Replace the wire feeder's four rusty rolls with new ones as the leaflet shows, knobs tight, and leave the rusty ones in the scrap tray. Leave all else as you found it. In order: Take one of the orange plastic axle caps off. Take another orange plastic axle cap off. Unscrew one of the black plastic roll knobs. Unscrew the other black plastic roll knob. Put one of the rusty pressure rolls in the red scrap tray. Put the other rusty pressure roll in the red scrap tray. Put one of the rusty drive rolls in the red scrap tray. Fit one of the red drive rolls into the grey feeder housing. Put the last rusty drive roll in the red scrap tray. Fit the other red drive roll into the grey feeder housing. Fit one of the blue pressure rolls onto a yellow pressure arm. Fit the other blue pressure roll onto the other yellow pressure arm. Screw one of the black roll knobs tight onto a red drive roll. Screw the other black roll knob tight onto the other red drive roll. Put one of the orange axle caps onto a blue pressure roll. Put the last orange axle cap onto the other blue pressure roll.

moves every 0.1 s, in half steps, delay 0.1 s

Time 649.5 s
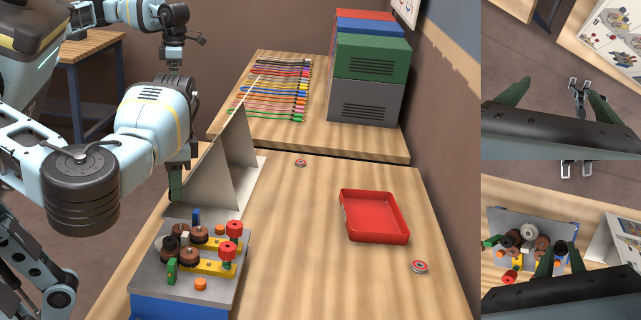C526 R470621460501600500483500599026e450576386 L453610600500600500512500401110e386561638

R498552502502598500500
R500540500500568500500
R500530500500526500500
R500522500
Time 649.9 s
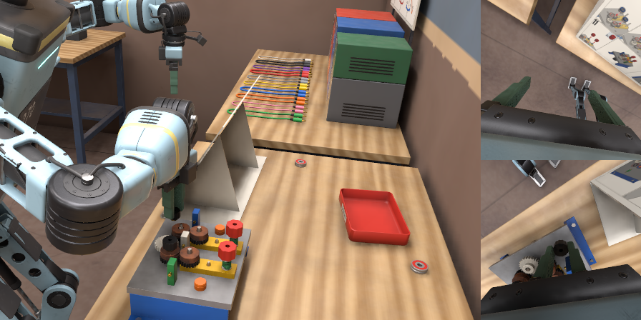C526 R470633461500600501547499588026e449584387 L453610600500600500512500401110e386561638

R500516500
R500508500
hold
hold
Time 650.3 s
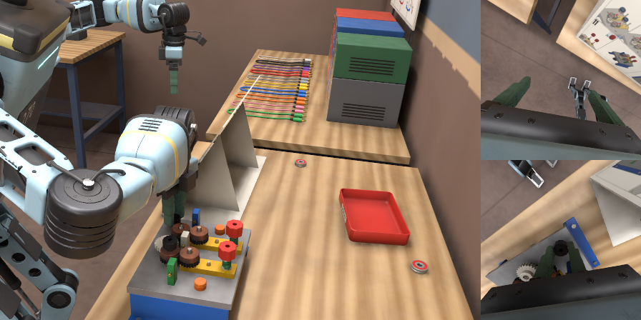C526 R470637461500600501549499587026e449586387 L453610600500600500512500401110e386561638

R500502500500500500510
R500502500500500500509
hold
hold
R500494500e502490498
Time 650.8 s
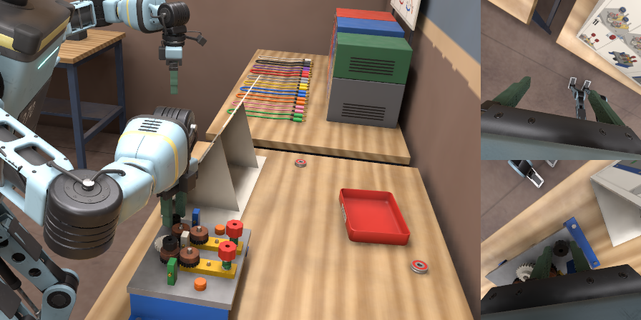C526 R470637461500600501549499587035e448586387 L453610600500600500512500401110e386561638

R500484500
R500470500
R500458500
R500452498500516500500
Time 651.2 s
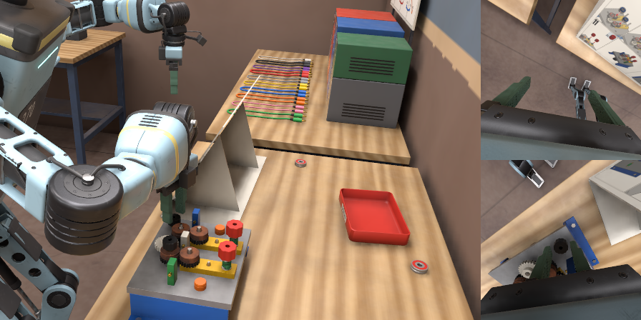C526 R470633461500600501548499587035e449583387 L453610600500600500512500401110e386561638

R500458498500554500500
R501466494500584500500
R501470486500594500500
R503476473500596500500e491486481
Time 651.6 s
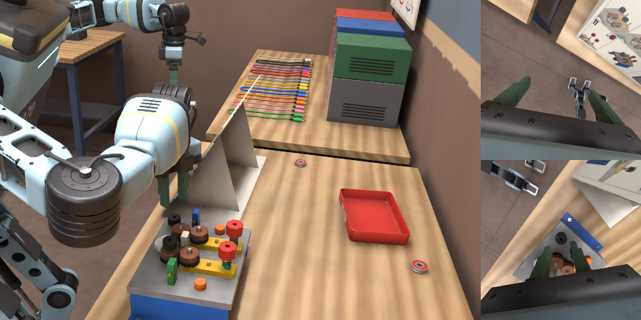C526 R470624460501600501576499565035e450581387 L453610600500600500512500401110e386561638

R503486461500598500500
R502494455498598500500
R502498453498598500500
R504500453500596500500
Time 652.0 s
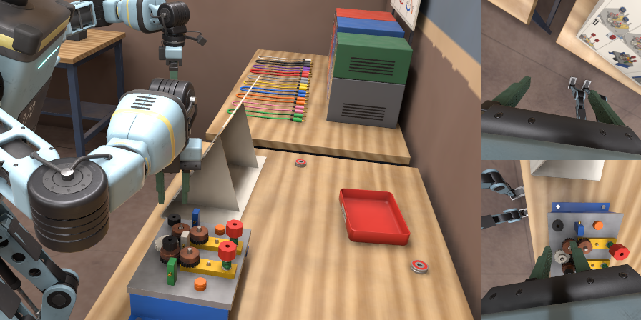C526 R470621453501600500600499497035e446579381 L453610600500600500512500401110e386561638

R504500455500596500500
R504500455500596500500e470492467
R504500453500596500500e470488467
R502500453500598500500
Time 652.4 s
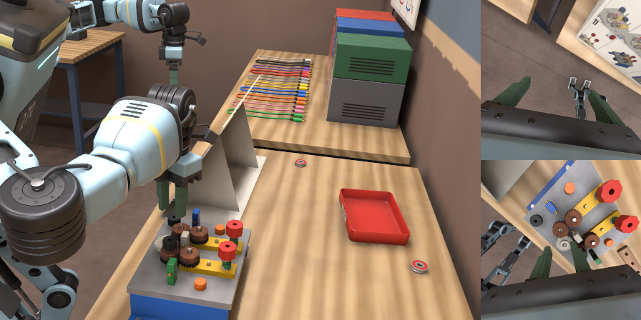C526 R471620443500600500573500431035e440578374 L453610600500600500512500401110e386561638

R502500457500596500500
R503502461500596500500
R502508467500596500500
R502514477500596500500
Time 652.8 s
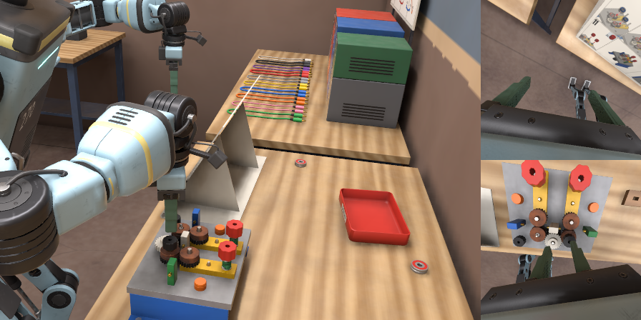C526 R472621433500600500508500400035e433577368 L453610600500600500512500401110e386561638

R503514485500598498500e486498488
R501516494500582498500
R500518498500544500500
R500522500
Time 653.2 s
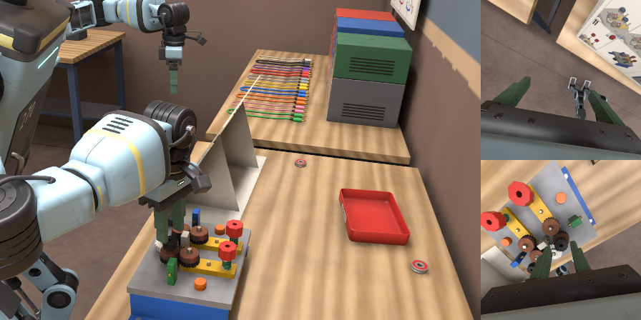C526 R472624429500600501442501418035e430577365 L453610600500600500512500401110e386561638

R500518500
R500514500
hold
hold
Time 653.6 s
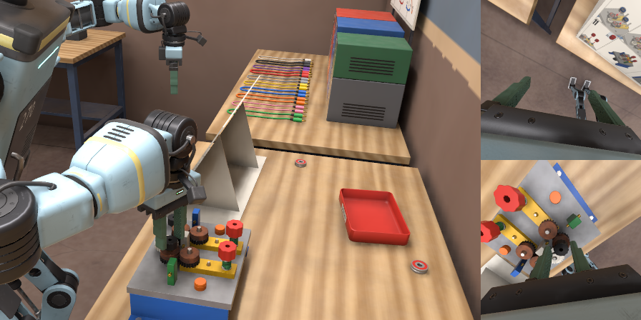C526 R472628429500600501438500422035e430579366 L453610600500600500512500401110e386561638

hold
R500500500500500500465
hold
hold
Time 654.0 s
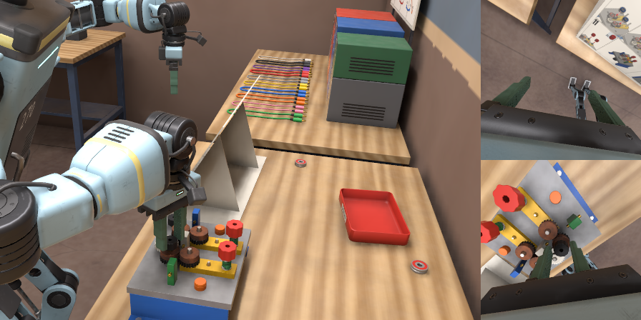C526 R472628429500600500438500422027e430579366 L453610600500600500512500401110e386561638

hold
R500500500500484500500
R500500500500444498500
R500500500500410498500
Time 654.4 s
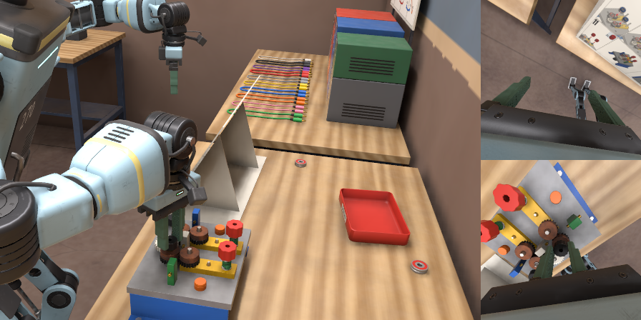C526 R472628429500600501441500419027e430579366 L453610600500600500512500401110e386561638

R500500500500396500500
R500500500500396500500
R500500500500396500500e500490498
R500500500500396500500
